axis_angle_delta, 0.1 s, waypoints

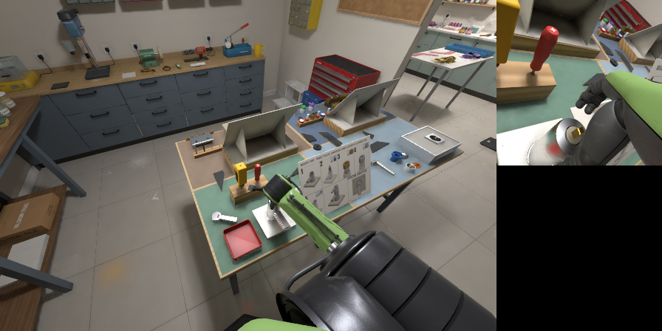R 424 -377 165, 0 0 -100, 59 -80 0, 78, tips 15 0 125, 24 93 125, 6 93 125, -10 40 66. Base. Head -33 46. Camera 117 -45 804, 58 -38 -72, -55 -84 0

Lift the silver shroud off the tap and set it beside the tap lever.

position: 0.0 -0.1 -2.3; rotation: 0.01 -0.02 1.00 3.4; gripper: 7.7; thumb: 0.0 0.0 0.0; index: 0.0 0.0 0.0; middle: 0.0 0.0 0.0; ring: 0.0 0.0 0.0
base: 0.0 0.0 0.0
head: 0.1 0.0
